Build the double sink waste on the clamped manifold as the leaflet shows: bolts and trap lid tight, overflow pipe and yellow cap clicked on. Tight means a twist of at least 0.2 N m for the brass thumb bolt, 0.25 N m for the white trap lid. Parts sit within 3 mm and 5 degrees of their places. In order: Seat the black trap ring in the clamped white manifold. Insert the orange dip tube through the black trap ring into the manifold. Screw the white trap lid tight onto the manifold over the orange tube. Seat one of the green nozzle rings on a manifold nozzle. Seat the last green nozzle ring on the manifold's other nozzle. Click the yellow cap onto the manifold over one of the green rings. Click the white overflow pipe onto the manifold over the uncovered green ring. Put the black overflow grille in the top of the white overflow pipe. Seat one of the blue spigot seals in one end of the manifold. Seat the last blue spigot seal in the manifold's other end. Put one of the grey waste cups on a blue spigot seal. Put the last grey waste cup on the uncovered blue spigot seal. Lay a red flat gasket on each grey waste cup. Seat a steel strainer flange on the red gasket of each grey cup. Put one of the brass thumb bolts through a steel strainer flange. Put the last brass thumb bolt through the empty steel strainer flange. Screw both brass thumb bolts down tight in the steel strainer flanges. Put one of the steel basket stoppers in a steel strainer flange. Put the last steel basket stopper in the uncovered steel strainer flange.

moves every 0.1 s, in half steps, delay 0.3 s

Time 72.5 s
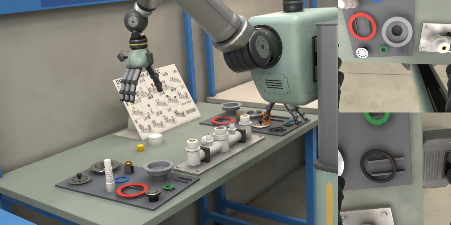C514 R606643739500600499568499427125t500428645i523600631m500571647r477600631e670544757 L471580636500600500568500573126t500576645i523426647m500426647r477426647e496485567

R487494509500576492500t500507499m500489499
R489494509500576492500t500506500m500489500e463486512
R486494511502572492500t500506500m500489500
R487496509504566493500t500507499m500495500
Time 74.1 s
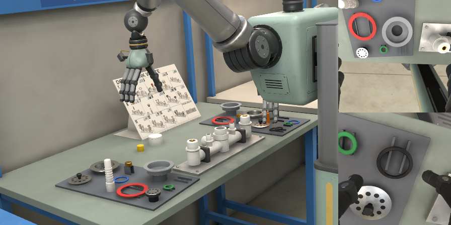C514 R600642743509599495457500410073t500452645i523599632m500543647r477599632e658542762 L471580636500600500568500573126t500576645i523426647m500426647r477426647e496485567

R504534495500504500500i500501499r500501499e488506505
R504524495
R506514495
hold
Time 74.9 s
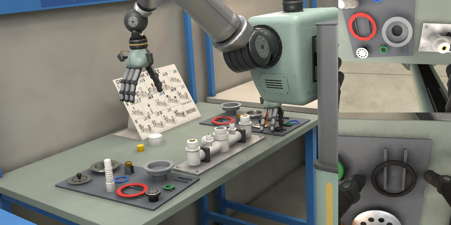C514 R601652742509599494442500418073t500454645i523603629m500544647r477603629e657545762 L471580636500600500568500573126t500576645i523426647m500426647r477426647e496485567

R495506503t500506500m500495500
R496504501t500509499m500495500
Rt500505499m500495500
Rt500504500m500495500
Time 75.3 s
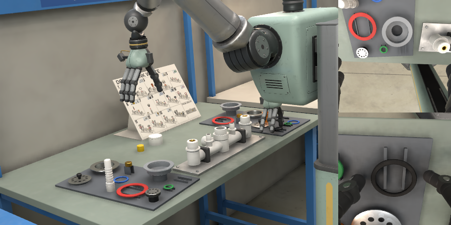C514 R601652743509599494443500418069t500455645i523603629m500541647r477603629e656545762 L471580636500600500568500573126t500576645i523426647m500426647r477426647e496485567

Rt500504500m500495500
Ri500498501m500495500r500498501
Rt500505499i500494505m500493499r500494505
Rt500505499i500494505m500493499r500494505
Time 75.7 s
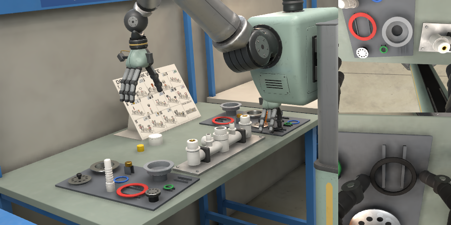C514 R600652743508599494443500418059t500461645i523603629m500537646r477603629e656545762 L471580636500600500568500573126t500576645i523426647m500426647r477426647e496485567

Rt500505499i500495504r500495504
R502496501t500505500i500494505r500494505
R502492501i500493505m500494500r500493505
R502488501i500493504r500493504
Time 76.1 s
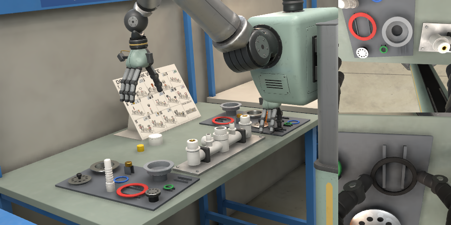C514 R600652743509599494443500418054t500463644i523596634m500535646r477596634e656545762 L471580636500600500568500573126t500576645i523426647m500426647r477426647e496485567

R502482499i500495503m500493499r500495503
R501476498i500496502r500496502
R501474498t500499500i500511492m500503500r500511492
R501484498m500505501
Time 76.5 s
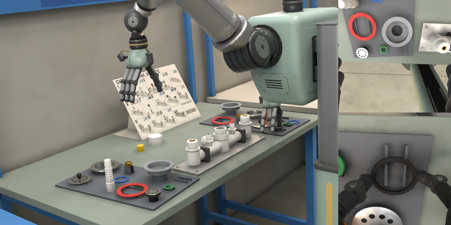C514 R601650743508599494443500418046t500466645i523589639m500530646r477589639e657544762 L471580636500600500568500573126t500576645i523426647m500426647r477426647e496485567

Rt500497500
Ri500506496r500506496
Ri500504497r500504497
Rt500498500m500502500
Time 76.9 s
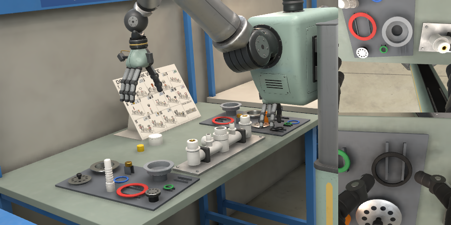C514 R600647743508599494443500418051t500465645i523598632m500534646r477598632e658543762 L471580636500600500568500573126t500576645i523426647m500426647r477426647e496485567

R501496498t500495500m500505500
R501490496502500501500t500492500i500502498m500509500r500502498
R501478496505500506500t500491500m500508500
R503470497507500511500t500494500m500506500
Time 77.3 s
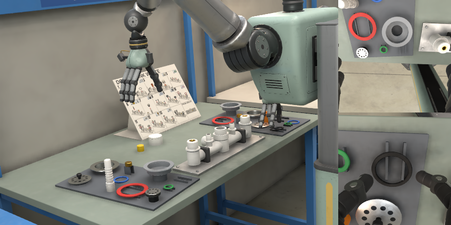C514 R600647743509599494443500418055t500463645i523600631m500536647r477600631e658543762 L471580636500600500568500573126t500576645i523426647m500426647r477426647e496485567

R503468497509500511500
R502472499507500511500
R502484499i500503497r500503497
R500494500
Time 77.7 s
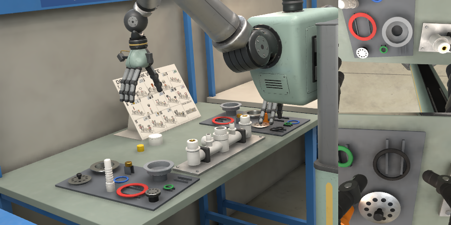C514 R600641743502600499443500418070t500455645i523601631m500543647r477601631e664543759 L471580636500600500568500573126t500576645i523426647m500426647r477426647e496485567

hold
hold
R504498495500486500500t500502500i500502498m500498500r500502498
R506498493502468501500t500506500m500495500
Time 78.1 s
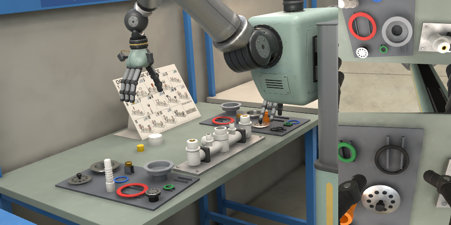C514 R600639743500600500443500418071t500455645i523600631m500544647r477600631e667543758 L471580636500600500568500573126t500576645i523426647m500426647r477426647e496485567

R508500494502452501500t500509500m500491500
R509502492500442500500t500511500m500489500e502496499
R510502488500434500500t500512500m500488500
R510500488500430500500t500512500m500488500
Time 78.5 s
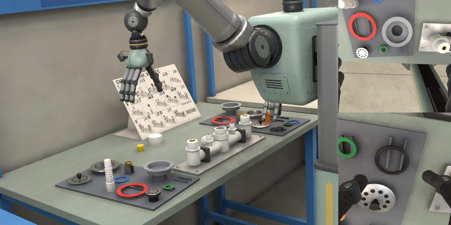C514 R601639742500600501462500408063t500459645i523600632m500540647r477600632e668543758 L471580636500600500568500573126t500576645i523426647m500426647r477426647e496485567

R512500487500430500500t500512500m500488500
R512500487500432500500t500512500m500489500
R512500489500434500500t500503500m500495499
R511500491500438500500m500499500
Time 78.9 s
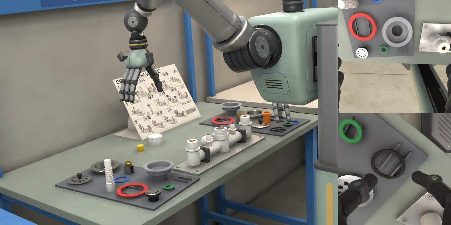C514 R603640740500600500512500401036t500472645i523600632m500526647r477600632e670544757 L471580636500600500568500573126t500576645i523426647m500426647r477426647e496485567

R509500492500448500500t500502500m500498500
R506498493500460500500t500502500m500498500
R506498495500478500500t500505499i500501499m500493498r500501499e496492499
Rt500502500i500503497m500498500r500503497
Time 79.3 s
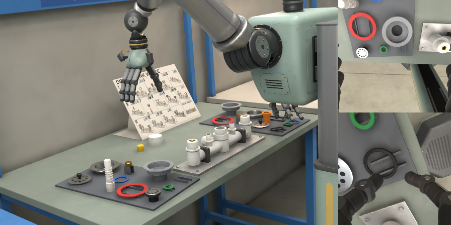C514 R605640738500600500555500417026t500476645i523600632m500520646r477600632e672545756 L471580636500600500568500573126t500576645i523426647m500426647r477426647e496485567

Ri500503497m500498500r500503497
Rt500504499i500502498m500495499r500502498
R501500498500502500500t500500501i500504497m500501500r500504497
R501508498500512500500t500501501m500502501
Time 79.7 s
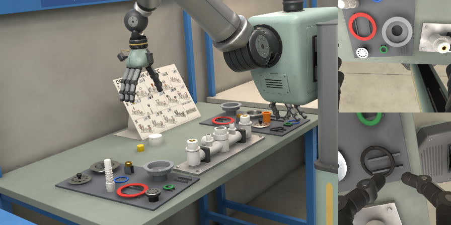C514 R606640738500600500563500422019t500479645i523599632m500517646r477599632e672544756 L471580636500600500568500573126t500576645i523426647m500426647r477426647e496485567

R499518498500522500500
R499530498502520501500
R501540498502512501500
R502538499
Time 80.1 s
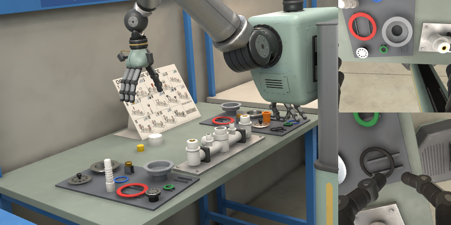C514 R606642738500600500556500417019t500480645i523602630m500517646r477602630e671544756 L471580636500600500568500573126t500576645i523426647m500426647r477426647e496485567

R502526499e497516503
R501512498
hold
Rt500499500
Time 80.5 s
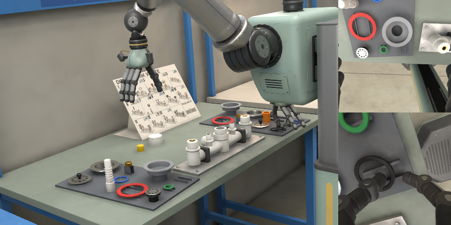C514 R606650738500600500552500414019t500481645i523603629m500517647r477603629e669547758 L471580636500600500568500573126t500576645i523426647m500426647r477426647e496485567

hold
Rt500503500m500498500
R501504498t500506500m500495500
R501508498m500495500
R501508498t500506500m500499500
Rt500506500
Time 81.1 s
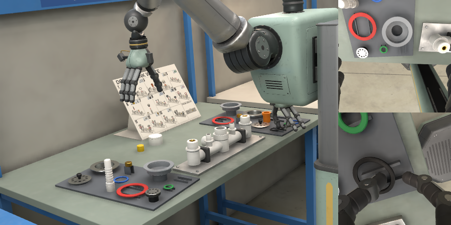C514 R606650738500600501552501414017t500482645i523603629m500517647r477603629e669547758 L471580636500600500568500573126t500576645i523426647m500426647r477426647e496485567

Rt500506500
Rt500502499i500499501m500495499r500499500
Rt500504497i500496504m500490497r500496504
Rt500504497i500494505r500494505
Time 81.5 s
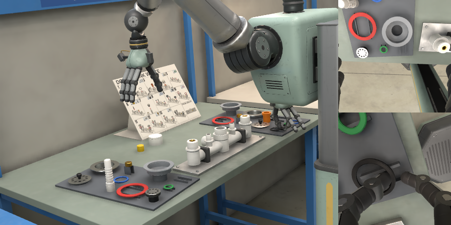C514 R606651738500600500552500415010t500488646i523603629m500516647r477603629e668548758 L471580636500600500568500573126t500576645i523426647m500426647r477426647e496486567

R501498498t500505497i500493506m500491497r500494505
R501492498i500494505r500494505
R501482498t500502500m500498500r500494505
R503474497t500501500i500499500m500499500r500494504
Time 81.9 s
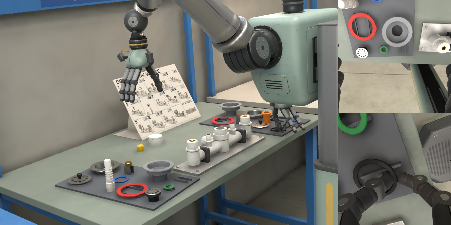C514 R605652738500600500552500415002t500490644i523597634m500509645r477598633e668548758 L471580636500600500568500573126t500576645i523426647m500426647r477426647e496486567

R501464496i500501499r500499501
R499462498t500502499m500498499r500502498
R499474498i500504497r500501499
Rr500502498
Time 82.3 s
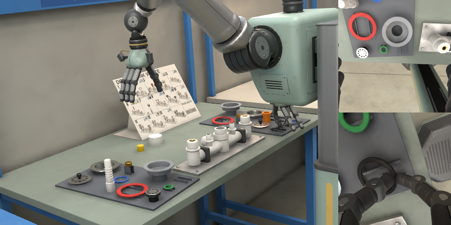C514 R606647738500600500552500415001t500490644i523592638m500509645r477591638e670547757 L471580636500600500568500573126t500576645i523426647m500426647r477426647e496486567

Rt500500501i500511491m500501502r500511491
Rt500502501m500499502
Ri500505496r500508494
Rt500492504i500504496m500508503r500504497
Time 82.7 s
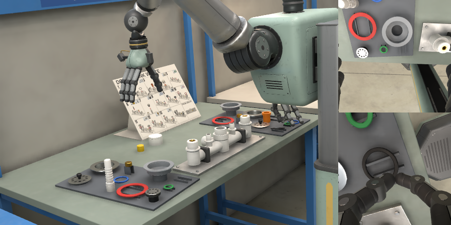C514 R605643738500600500552501415000t500491644i523593637m500508645r477590639e671546757 L471580636500600500568500573126t500576645i523426647m500426647r477426647e496486567

Rt500474508m500527506r500503497
Rt500451506m500552503
Rt500443499i500503498m500555498r500503497
Rt500459496m500541494r500504496
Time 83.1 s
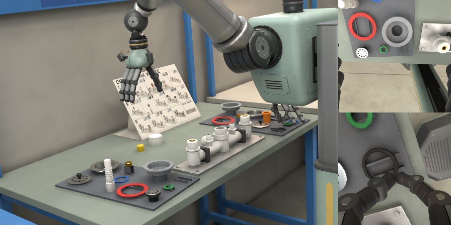C514 R605643738500600500552500415014t500485648i523600632m500517650r477600631e670546757 L471580636500600500568500573126t500576645i523426647m500426647r477426647e496486567

Rt500474493i500503497r500504496
Rt500484494r500503497
hold
R501496498500502500500t500496497m500499499
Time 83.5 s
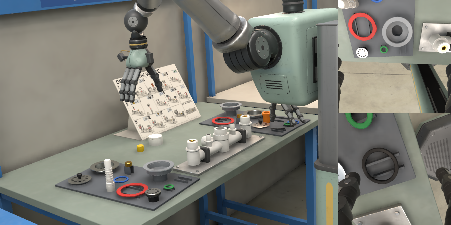C514 R605643738500600500552500415116t500436650i523601630m500569649r477600632e670546757 L471580636500600500568500573126t500576645i523426647m500426647r477426647e496486567

R499490498500512500500t500503499m500495500
R497482497500526500500t500507499m500492499
R493484496500540500500t500509500m500491500
R492492493500550500500t500510500m500490500
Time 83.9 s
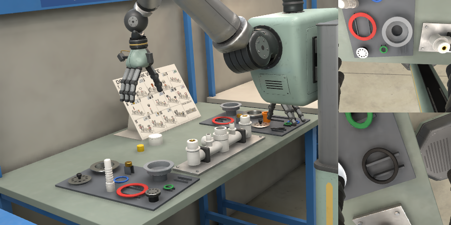C514 R605643738500600500550500414126t500426645i523602629m500572647r477599632e670546757 L471580636500600500568500573126t500576645i523426647m500426647r477426647e496486567

R492500491500554500500t500509500m500490500
R492502491500554500500t500507500m500489500
R493504494500546500500t500506500m500489500
R495504496500536500500t500506500m500489500
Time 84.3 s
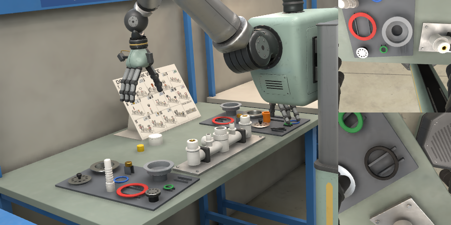C514 R603641737500600500515500401103t500438645i523603629m500559647r477599632e668545758 L471580636500600500568500573126t500576645i523426647m500426647r477426647e496486567

R497502497500518500500t500507499m500489496e488494505
Rt500508499m500489492
Rt500508499m500489488
R501498498499500502500t500508498m500490487
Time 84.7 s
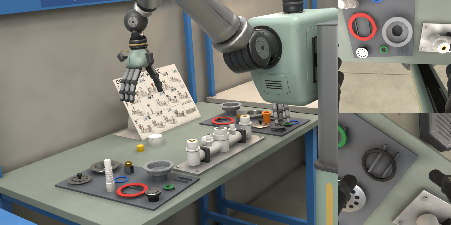C514 R602642736500600500489500401086t500444646i523603629m500547647r477599632e666545759 L471580636500600500568500573126t500576645i523426647m500426647r477426647e496485567

R501498498t500509495m500490491
Rt500509492m500490496
Rt500510489m500490499
R502504499t500510488m500489500
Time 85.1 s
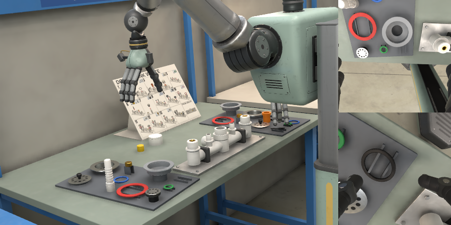C514 R602642736500600500488500401062t500453644i523603629m500532633r477599632e666545759 L471580636500600500568500573126t500576645i523426647m500426647r477426647e496485567

R503516497t500510491m500495499
R501528496501498498500t500508495m500495499
R503536497t500507499m500497500
R504536499t500506500
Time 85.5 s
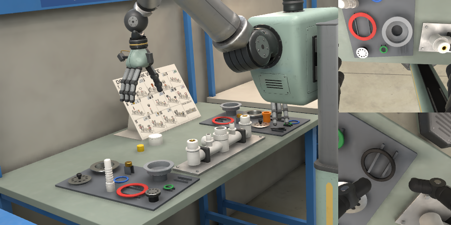C514 R602643736500600500488500401036t500466632i523603629m500520631r477599632e666545759 L471580636500600500568500573126t500576645i523426647m500426647r477426647e496485567

R502528501t500507501
R501518498
R501508498t500505500
Rt500504500
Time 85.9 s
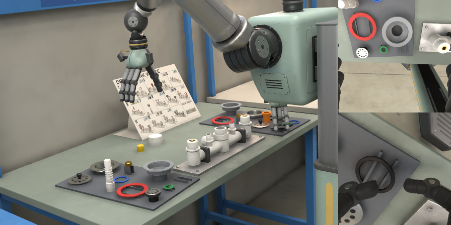C514 R602650736501600500489500401025t500474629i523603629m500517631r477599632e663548760 L471580636500600500568500573126t500576645i523426647m500426647r477426647e496485567

Rt500500499m500498499r500503497
Rm500500499
Rt500499500m500500499
Rt500502499i500499501m500497499r500503497
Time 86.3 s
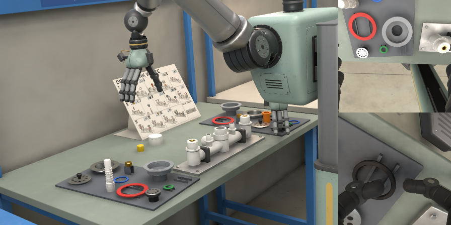C514 R602652736500600500489500401020t500479629i523603629m500516630r477599633e663548760 L471580636500600500568500573126t500576645i523426647m500426647r477426647e496485567

Rt500505499i500495505m500494498r500500499
Rt500505498i500494505m500493497r500497503
Rt500502501i500501499m500500502r500505495
R499500498t500504501m500499502r500507494
R497500497m500498502
R497500497t500505501m500496501
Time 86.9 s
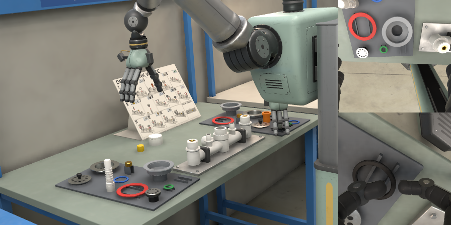C514 R602652736500600500489500401011t500483628i523598633m500511628r477596635e663548760 L471580636500600500568500573126t500576645i523426647m500426647r477426647e496485567

R499500498t500505500m500495500
R501502498t500505500m500495500
R502502499t500504500m500495500
Rt500504500m500497500
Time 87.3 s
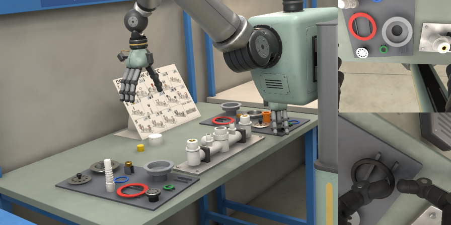C514 R602652736500600500489500401004t500487629i523602629m500509631r477603629e662548760 L471580636500600500568500573126t500576645i523426647m500426647r477426647e496485567

Rt500504500
Rt500501499m500498499
Rt500502498i500497503m500494497r500498502
Rt500503497i500494505m500493496r500494505
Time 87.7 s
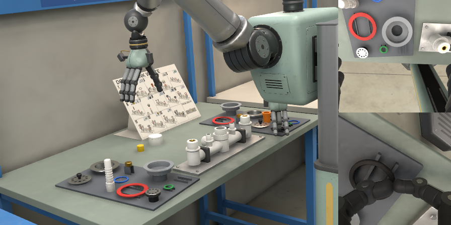C514 R602653736500600500489500401000t500491630i523602629m500505631r477603629e662548760 L471580636500600500568500573126t500576645i523426647m500426647r477426647e496485567

Rr500492506
R501494498t500503498i500494505r500493505
R501488498i500494505r500494505
R501480498i500493505r500493504
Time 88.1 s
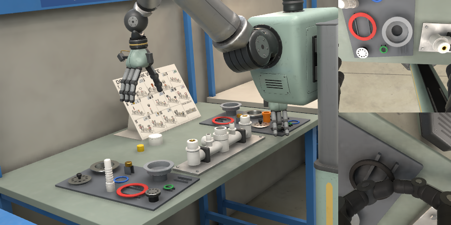C514 R602653736500600500489500401000t500491629i523597634m500504631r477597634e662548760 L471580636500600500568500573126t500576645i523426647m500426647r477426647e496485567

R501472498i500496503r500493504
R501464498
R501466498i500498501r500494504
R500480500i500499500r500495503
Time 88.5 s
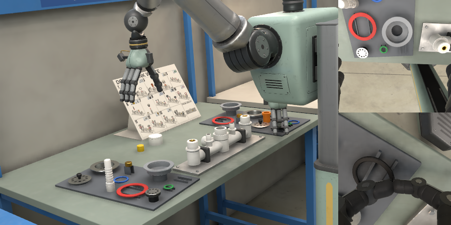C514 R602649736500600500489500401000t500491629i523591639m500504631r477589639e663547760 L471580636500600500568500573126t500576645i523426647m500426647r477426647e496485567

hold
Ri500497501
Ri500495503
R501500498500496500500m500495497
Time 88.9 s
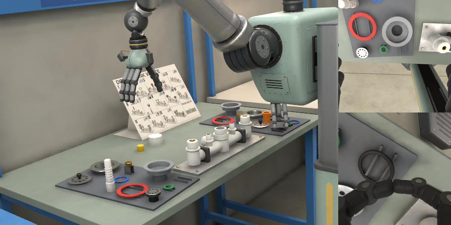C514 R602644736500600500489500401000t500491629i523589639m500504631r477583643e664546759 L471580636500600500568500573126t500576645i523426647m500426647r477426647e496485567

R504500499500488500500t500499499i500503498m500501498r500507496
R508502500499478502500t500494500i500513491m500508499r500515490e506496495
R510504501499468502500t500491500i500514490m500512500r500518488
R510504501502458501500i500512491r500514490
